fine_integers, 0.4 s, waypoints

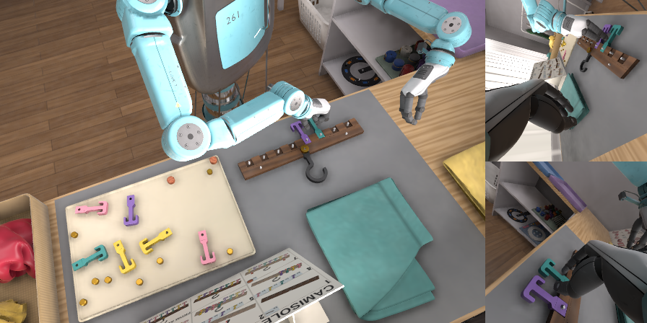R 405 -9 37, 3 3 -100, 47 88 4, 11, tips 15 28 124, 15 65 126, 7 43 74. L 634 97 147, 44 -25 -86, 34 94 -10, 10, tips 15 -34 124, 21 -59 125, 4 -59 125. Base. Camera 651 -587 880, -34 35 -87, 77 63 -5
40534,-862,3722,7562,30290,514,1125,1531,2794,12447,1520,6520,12574,674,4317,7397,63435,9669,14665,4193,26019,-2571,999,1491,-3423,12446,2112,-5912,12513,395,-5931,12530,0,0,0

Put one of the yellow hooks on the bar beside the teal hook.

37779,-13655,7329,341,31314,332,1146,1515,2808,12446,1507,6497,12571,670,4324,7416,63436,9672,14665,4193,26020,-2565,1046,1468,-3407,12415,2117,-5934,12519,399,-5905,12498,2,0,0
